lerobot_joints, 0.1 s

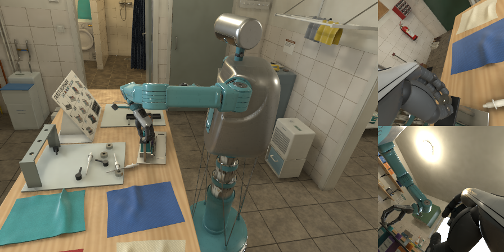R joints -13 13 23 118 121 -74 -77, 332 -189 204, 40 84 -37, 16 33 93, 22, tips 17 21 106, 17 72 108, 6 44 74. L joints 97 25 -110 83 112 -106 -155, 418 203 144, -1 -1 -100, 86 -51 0, 16, tips 15 -32 124, 23 -63 125, 6 -62 125. Torso joints 393. Base. Camera 143 1079 740, 7 -87 -49, -99 -13 8
{"right_j1.pos": -13.1, "right_j2.pos": 13.2, "right_j3.pos": 22.8, "right_j4.pos": 118.4, "right_j5.pos": 120.7, "right_j6.pos": -74.1, "right_j7.pos": -76.8, "right_grip.pos": 23, "right_thumb_x.pos": 16.9, "right_thumb_y.pos": 20.9, "right_thumb_z.pos": 106.2, "right_index_x.pos": 16.7, "right_index_y.pos": 72.5, "right_index_z.pos": 108.0, "right_middle_x.pos": 6.3, "right_middle_y.pos": 43.7, "right_middle_z.pos": 74.1, "left_j1.pos": 97.4, "left_j2.pos": 25.2, "left_j3.pos": -109.6, "left_j4.pos": 82.9, "left_j5.pos": 111.9, "left_j6.pos": -105.7, "left_j7.pos": -154.7, "left_grip.pos": 16, "left_thumb_x.pos": 15.4, "left_thumb_y.pos": -31.6, "left_thumb_z.pos": 124.0, "left_index_x.pos": 23.4, "left_index_y.pos": -62.6, "left_index_z.pos": 124.9, "left_middle_x.pos": 5.7, "left_middle_y.pos": -62.2, "left_middle_z.pos": 124.9, "t1.pos": 393.3, "forward.pos": 0.0, "left.pos": 0.0, "turn_left.pos": 0.0}

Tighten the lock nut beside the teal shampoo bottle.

{"right_j1.pos": -13.1, "right_j2.pos": 13.3, "right_j3.pos": 22.9, "right_j4.pos": 118.5, "right_j5.pos": 120.8, "right_j6.pos": -74.1, "right_j7.pos": -76.8, "right_grip.pos": 23, "right_thumb_x.pos": 16.8, "right_thumb_y.pos": 20.9, "right_thumb_z.pos": 106.2, "right_index_x.pos": 16.7, "right_index_y.pos": 72.5, "right_index_z.pos": 107.9, "right_middle_x.pos": 6.3, "right_middle_y.pos": 43.7, "right_middle_z.pos": 74.2, "left_j1.pos": 97.6, "left_j2.pos": 25.1, "left_j3.pos": -109.7, "left_j4.pos": 83.3, "left_j5.pos": 111.8, "left_j6.pos": -105.8, "left_j7.pos": -154.3, "left_grip.pos": 16, "left_thumb_x.pos": 15.4, "left_thumb_y.pos": -30.6, "left_thumb_z.pos": 124.0, "left_index_x.pos": 23.4, "left_index_y.pos": -63.6, "left_index_z.pos": 124.9, "left_middle_x.pos": 5.7, "left_middle_y.pos": -62.8, "left_middle_z.pos": 125.4, "t1.pos": 393.3, "forward.pos": -0.2, "left.pos": -0.2, "turn_left.pos": 0.0}
